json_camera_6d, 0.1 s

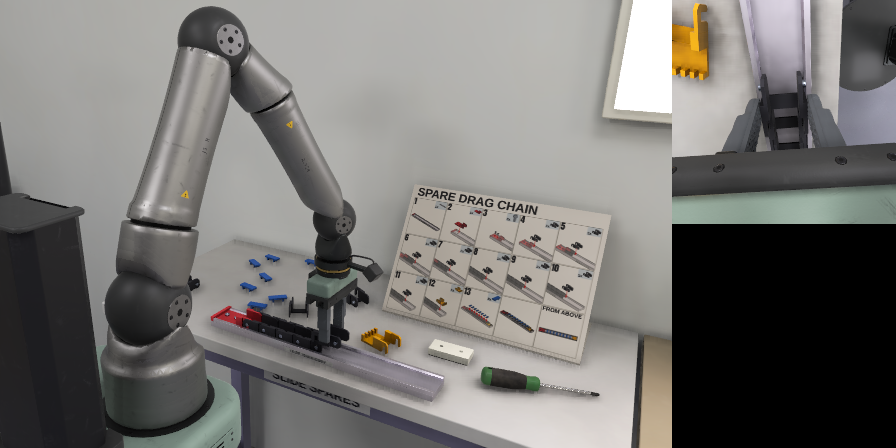R -8 202 1082, -3 95 33, -50 27 -82, 42. Base. Camera 603, 2 -95 -32
{"arm": {"position": [-0.008, 0.202, 1.082], "rotation": [0.863, 0.185, -0.470, -0.504, 0.269, -0.820], "gripper": 0.042}, "base": [0.000, 0.000, 0.000]}

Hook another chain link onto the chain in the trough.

{"arm": {"position": [-0.008, 0.207, 1.084], "rotation": [0.863, 0.185, -0.470, -0.505, 0.269, -0.820], "gripper": 0.032}, "base": [0.000, 0.000, 0.000]}
